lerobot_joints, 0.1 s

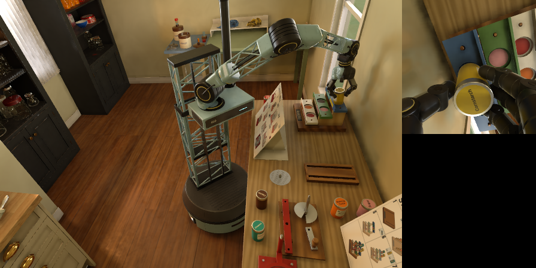R joints -29 49 54 89 -45 60 -117, 406 675 227, 4 9 -100, -86 -51 -8, 47, tips 0 -31 175, 30 22 177, 0 40 178, -30 22 177. Torso joints 579. Base. Camera 1201 -566 1084, -71 29 -64, 47 87 -12
{"j1.pos": -28.6, "j2.pos": 48.7, "j3.pos": 54.5, "j4.pos": 89.1, "j5.pos": -45.3, "j6.pos": 59.7, "j7.pos": -116.8, "grip.pos": 31, "thumb_x.pos": 0.0, "thumb_y.pos": -31.0, "thumb_z.pos": 175.3, "index_x.pos": 30.3, "index_y.pos": 22.4, "index_z.pos": 177.2, "middle_x.pos": 0.0, "middle_y.pos": 39.7, "middle_z.pos": 178.3, "ring_x.pos": -30.3, "ring_y.pos": 22.4, "ring_z.pos": 177.0, "t1.pos": 579.5, "forward.pos": 0.0, "left.pos": 0.0, "turn_left.pos": 0.0}

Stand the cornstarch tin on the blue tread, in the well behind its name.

{"j1.pos": -29.2, "j2.pos": 50.2, "j3.pos": 54.5, "j4.pos": 86.7, "j5.pos": -44.1, "j6.pos": 62.6, "j7.pos": -118.3, "grip.pos": 22, "thumb_x.pos": 0.0, "thumb_y.pos": -8.9, "thumb_z.pos": 168.2, "index_x.pos": 30.3, "index_y.pos": 13.6, "index_z.pos": 174.1, "middle_x.pos": 0.0, "middle_y.pos": 19.8, "middle_z.pos": 173.4, "ring_x.pos": -30.3, "ring_y.pos": 13.0, "ring_z.pos": 174.0, "t1.pos": 579.4, "forward.pos": 0.2, "left.pos": 0.0, "turn_left.pos": 0.0}
